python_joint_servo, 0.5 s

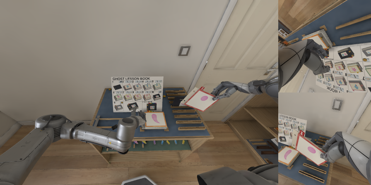R joints -21 63 43 127 86 -77 34, 425 -526 1084, 8 45 -89, 98 -18 0, 0, tips 17 42 134, 25 58 135, 7 57 135, -11 55 131. L joints 58 26 -93 127 -1 -79 -50, 516 -88 961, 97 -18 -13, 21 53 82, 37, tips 14 -25 134, 26 -77 135, 7 -77 135, -11 -44 71. Torso joints 759. Base. Head -12 41. Camera 136 -20 1465, 73 -15 -66, -20 -98 0
right.servo_j([-0.365, 1.093, 0.757, 2.221, 1.497, -1.337, 0.601])
right.gripper.move(0.000)
right.move_thumb(0.017, 0.042, 0.134)
right.move_index(0.025, 0.058, 0.135)
right.move_middle(0.007, 0.057, 0.135)
right.move_ring(-0.011, 0.055, 0.131)
left.servo_j([1.018, 0.459, -1.615, 2.209, -0.012, -1.375, -0.872])
left.gripper.move(0.037)
left.move_thumb(0.014, -0.025, 0.134)
left.move_index(0.026, -0.077, 0.135)
left.move_middle(0.007, -0.077, 0.135)
left.move_ring(-0.011, -0.044, 0.071)
torso.move(0.759)
base.move(0.000, 0.000, 0.000)
head.move(-0.205, 0.724)

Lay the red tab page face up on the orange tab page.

right.servo_j([-0.307, 1.109, 0.733, 2.190, 1.590, -1.333, 0.667])
right.move_thumb(0.019, 0.065, 0.124)
right.move_index(0.022, 0.045, 0.130)
right.move_middle(0.006, 0.050, 0.132)
right.move_ring(-0.011, 0.053, 0.130)
left.servo_j([1.079, 0.495, -1.766, 2.180, -0.213, -1.334, -1.026])
left.move_thumb(0.015, -0.024, 0.134)
